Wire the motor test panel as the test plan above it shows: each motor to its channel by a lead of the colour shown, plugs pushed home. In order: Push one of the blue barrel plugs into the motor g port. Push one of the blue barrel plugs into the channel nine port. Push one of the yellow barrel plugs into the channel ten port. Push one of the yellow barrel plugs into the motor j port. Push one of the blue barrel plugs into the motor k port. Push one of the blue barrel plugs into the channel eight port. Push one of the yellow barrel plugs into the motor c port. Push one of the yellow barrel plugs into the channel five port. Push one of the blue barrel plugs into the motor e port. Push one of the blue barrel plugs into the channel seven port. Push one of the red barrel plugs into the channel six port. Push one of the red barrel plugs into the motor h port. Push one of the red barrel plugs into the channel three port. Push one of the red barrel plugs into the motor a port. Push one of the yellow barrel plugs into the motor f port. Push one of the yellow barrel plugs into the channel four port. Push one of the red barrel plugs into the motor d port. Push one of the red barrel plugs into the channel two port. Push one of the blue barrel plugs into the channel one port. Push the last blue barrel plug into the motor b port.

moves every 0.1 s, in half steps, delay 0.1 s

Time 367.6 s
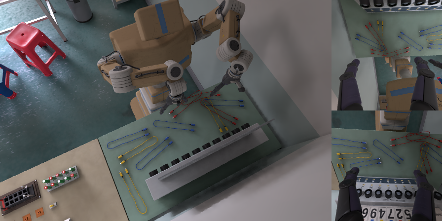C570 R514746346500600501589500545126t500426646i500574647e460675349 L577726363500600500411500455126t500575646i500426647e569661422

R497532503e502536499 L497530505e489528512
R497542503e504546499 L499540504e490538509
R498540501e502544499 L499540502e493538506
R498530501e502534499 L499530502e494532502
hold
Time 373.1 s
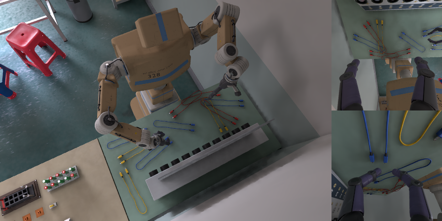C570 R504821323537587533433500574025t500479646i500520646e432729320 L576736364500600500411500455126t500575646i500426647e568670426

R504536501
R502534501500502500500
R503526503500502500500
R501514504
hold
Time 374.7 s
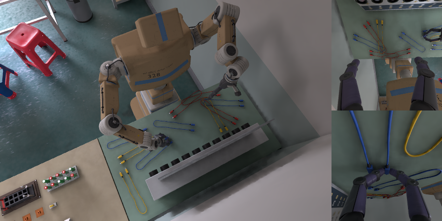C570 R505831323537587533434500575008t500488647i500513647e435736320 L576736364500600500411500455126t500575646i500426647e568670426

Rt500521489i500470483
Rt500514494i500479490
Rt500511495i500482492
hold
R502498501
R502496501
R501494502
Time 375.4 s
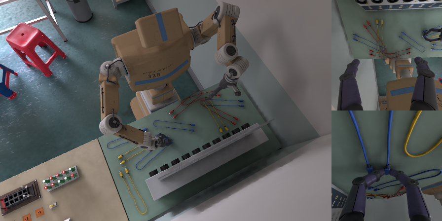C570 R505831323537587533434500575006t500488645i500511646e436737320 L576736364500600500411500455126t500575646i500426647e568670426

hold
R498492501
R498482501
R499468502
R499450502
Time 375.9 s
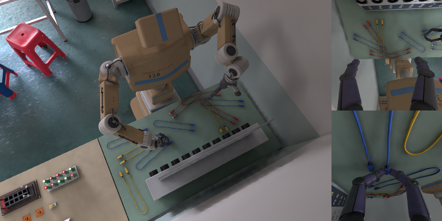C570 R505829323537587533434500575007t500488645i500511646e435735320 L576736363500600500411500455126t500575646i500426647e568670426

R499440502
R499448502
R501464502
R501480502
hold
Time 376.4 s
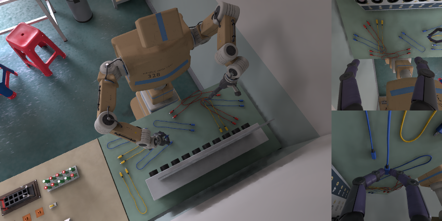C570 R505818322537587533434500575007t500488645i500511646e432728320 L576736364500600500411500455126t500575646i500426647e568670426

hold
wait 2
Rt500508498i500489496
Rt500520490i500480487
hold
Rt500519490
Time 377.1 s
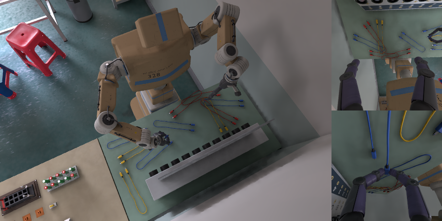C570 R505817322537587533434500575007t500489646i500512646e432728320 L576736363500600500411500455126t500575646i500426647e568670426

Rt500517491i500478487
Rt500516492
Ri500477488
hold
hold
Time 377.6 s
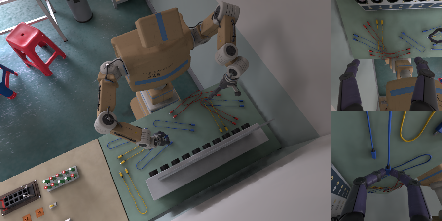C570 R505817322537587533434500575006t500491645i500513644e432728320 L576736363500600500411500455126t500575646i500426647e568670426

R501472504
R501448504500502500500
R502436501500510500500
R506438498500522500500e483466507
R508454493501530502500
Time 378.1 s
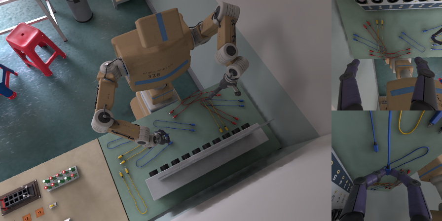C570 R505807322539587531438500578006t500491645i500513644e429723320 L576736364500600500411500455126t500575646i500426647e568670426

R510474491501536502500
R512486490500538500500
R514494492500538500500
R514496492500540500500
R514496490500540500500
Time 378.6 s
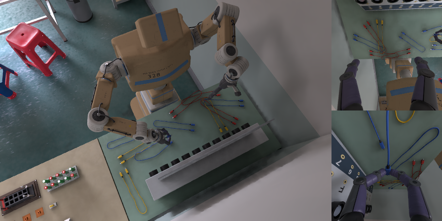C570 R509803319546587516467500595006t500491645i500513644e425720321 L576736363500600500411500455126t500575646i500426647e567670426

R514494490500538500500
R514494492500540500500
R515494494500540500500
R515494494498538501500
R514494492498538501500
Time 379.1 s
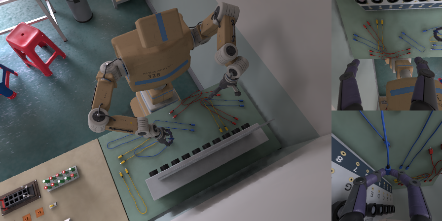C570 R512802315549587499504499600006t500491645i500513644e425721321 L576736363500600500411500455126t500575646i500426647e567670426

R512494492500538500500e525490501
R512496492500538500500
R514496492498540501500
R514494492498540501500
R514494490500540500500
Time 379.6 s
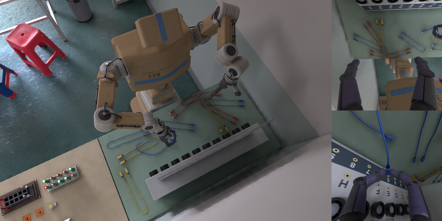C570 R516801312545587481539500592006t500491645i500513644e432720321 L576736363500600500411500455126t500575646i500426647e567670426

R514494490500540500500
R514496492500538500500
R514496492498538501500
R516498489498540501500
R516496485500540500500
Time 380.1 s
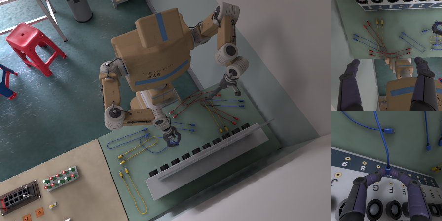C570 R520801308536587466569500572006t500491645i500513644e444719323 L576736364500600500411500455126t500575646i500426647e567670426

R517498480501538502500
R522506467501532502500
R527512455498526501500
R525514451e541518513
R521514457498504499500e527516509
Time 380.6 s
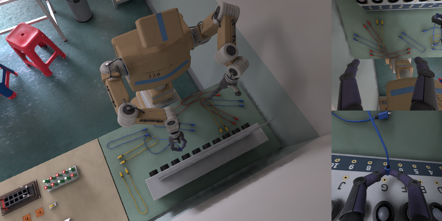C570 R526803299524588458587500549006t500491645i500513644e458721327 L576736364500600500411500455126t500575646i500426647e567670426

R511506474
hold
hold
R498496501500500500500
R498498501
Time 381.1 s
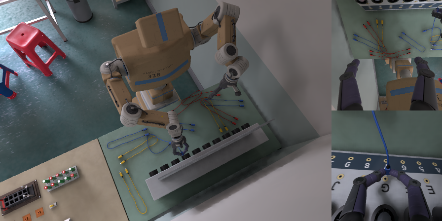C570 R528805294524587457587500548006t500491645i500513644e461723328 L576736364500600500411500455126t500575646i500426647e568670426

R499498502
hold
hold
hold
R497498503
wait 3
